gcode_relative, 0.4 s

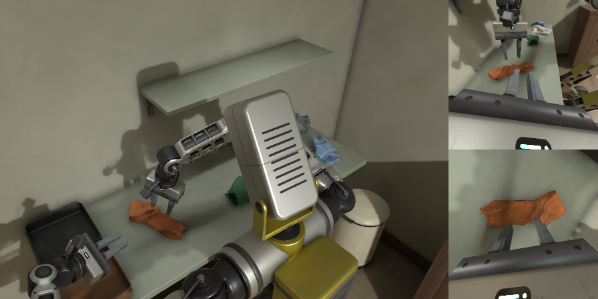R 441 95 84, 20 11 -97, 86 46 23, 45. L 353 275 141, 20 -94 -28, -91 -8 -40, 17. Base. Camera -303 468 917, 61 -52 -60, -65 -76 0

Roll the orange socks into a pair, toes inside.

T1 G91 G1 X-48.0 Y-12.6 Z-15.4 A-2.6 B4.8 C-6.6 S45.2
